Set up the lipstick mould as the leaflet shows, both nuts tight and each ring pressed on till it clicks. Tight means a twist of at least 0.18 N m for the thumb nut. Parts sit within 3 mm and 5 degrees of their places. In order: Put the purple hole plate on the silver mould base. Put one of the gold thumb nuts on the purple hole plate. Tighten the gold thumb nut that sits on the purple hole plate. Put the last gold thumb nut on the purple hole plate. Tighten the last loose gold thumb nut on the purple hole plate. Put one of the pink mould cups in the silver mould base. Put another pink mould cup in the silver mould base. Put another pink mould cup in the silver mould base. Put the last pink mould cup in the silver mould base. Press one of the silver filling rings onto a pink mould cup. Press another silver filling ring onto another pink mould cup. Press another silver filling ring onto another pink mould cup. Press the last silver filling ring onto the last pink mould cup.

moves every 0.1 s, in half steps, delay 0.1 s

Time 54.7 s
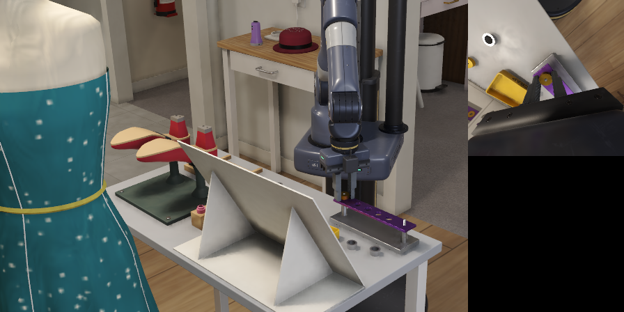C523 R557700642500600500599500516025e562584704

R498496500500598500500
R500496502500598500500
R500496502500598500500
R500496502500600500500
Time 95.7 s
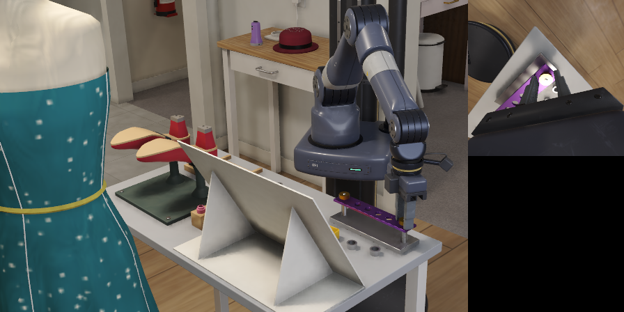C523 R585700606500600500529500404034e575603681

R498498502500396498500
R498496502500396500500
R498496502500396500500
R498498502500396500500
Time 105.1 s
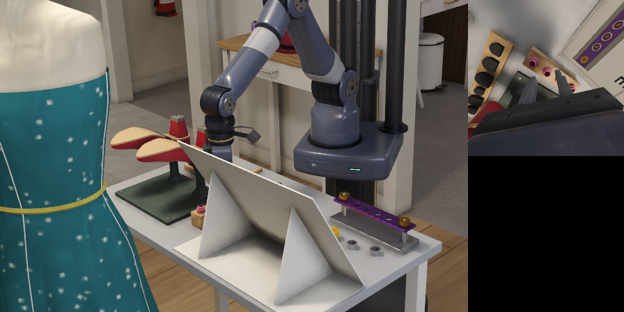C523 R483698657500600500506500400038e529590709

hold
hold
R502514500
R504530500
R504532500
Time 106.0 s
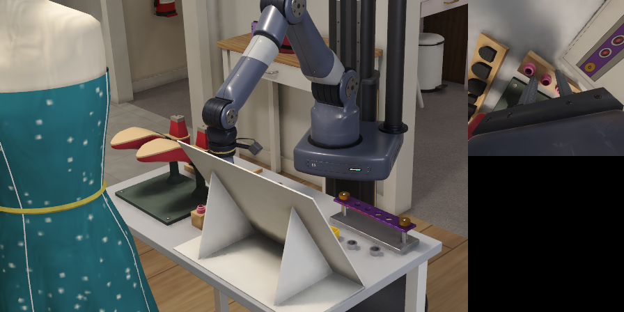C523 R484705656500600500506500400038e527592706

R500498502500500500479
hold
hold
hold
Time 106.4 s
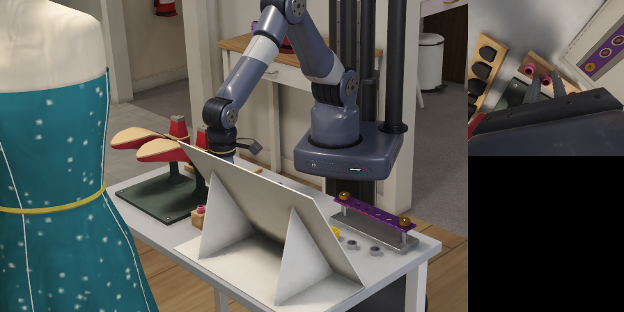C523 R484705656500600500506500400022e527592706

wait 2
R500496500500500500495
R500476500
R500454500
R498448502
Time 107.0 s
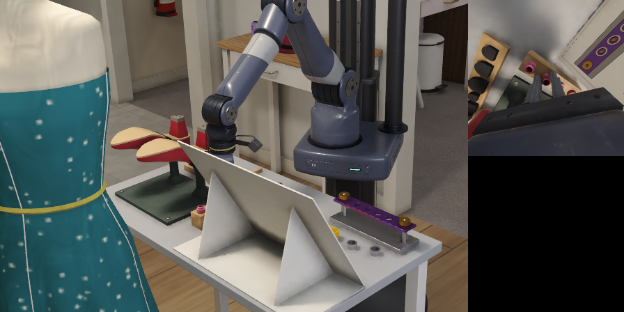C523 R484701656500600500506500400021e527592706

R498456502
R498474502
hold
hold
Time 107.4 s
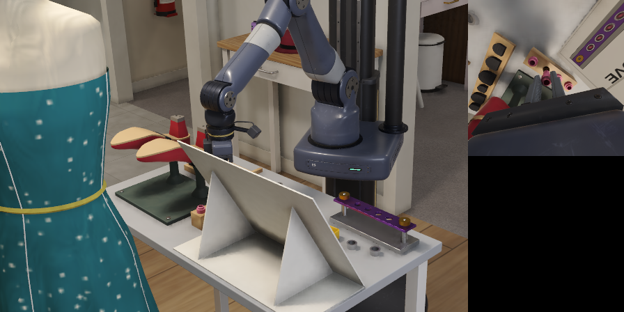C523 R484694656500600500506500400021e530589709

hold
R526496495500508500500
R553490487500518500500
R576488481500526500500
R592488475498532500500
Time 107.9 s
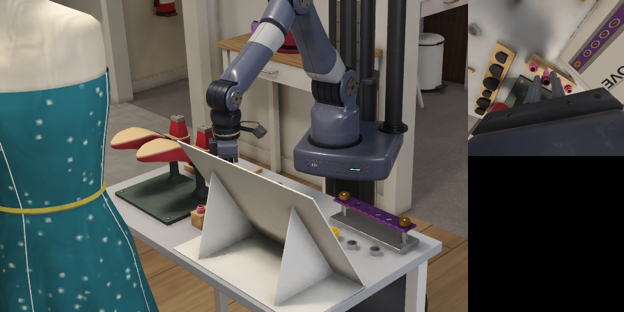C523 R489693655500600501500501400021e533587710

R598486472500534500500
R594484473500534500500
R596486475500534498500
R600486476500534498500
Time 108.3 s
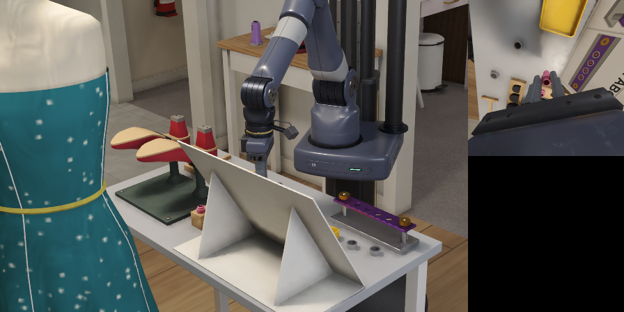C523 R510690648499600500475500403021e543584709

R600484476500534500500
R602480474498534500500
R602482472498534498500
R598486472500534498500
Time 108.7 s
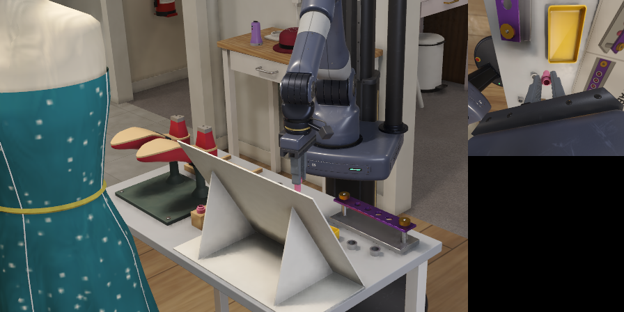C523 R532687642499600500450500413021e553581710

R600488472500534498500
R598492474500532498500
R582500478500528500500
R563510484500522500500
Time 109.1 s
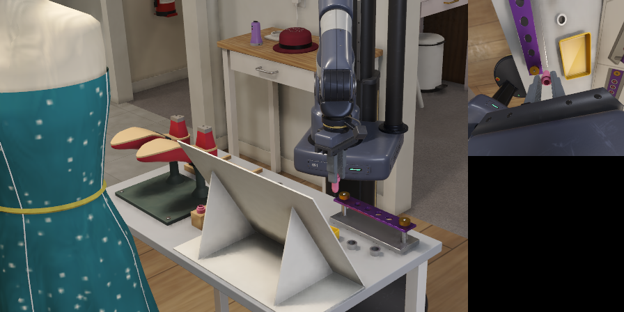C523 R554684636500600500430500428021e561582708

R535520493500514498500
R518524496
R506520497
R500512500
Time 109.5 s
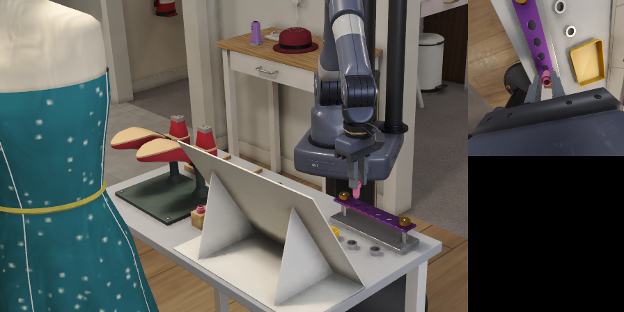C523 R564688633500600500422500437021e565584704

R498504500
hold
hold
hold
hold
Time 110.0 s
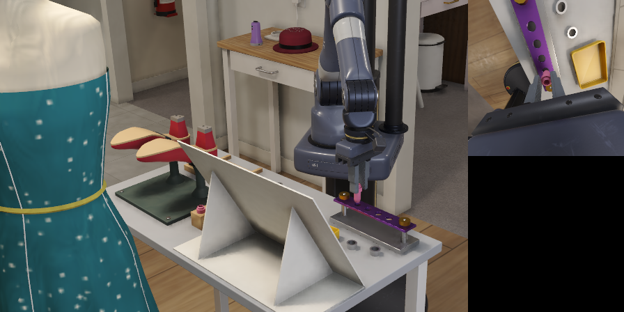C523 R564690633500600500423500437021e565584703

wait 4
R498504504
R501510506500502500500
R500514504
R500518502
R498526502
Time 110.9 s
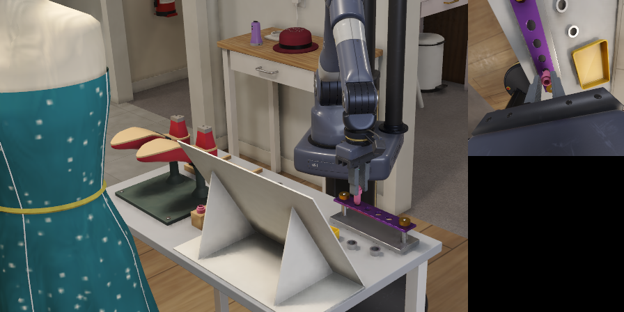C523 R564692633500600500422500437021e565585702

R498530502
R500528502
R500524502
R498514502
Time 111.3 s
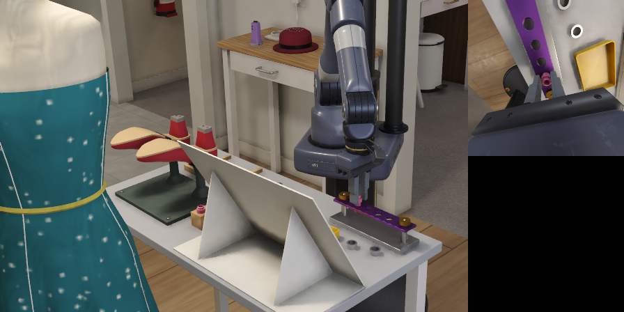C523 R564698633500600500422500437021e565587699

hold
hold
R498502504500500500517
hold
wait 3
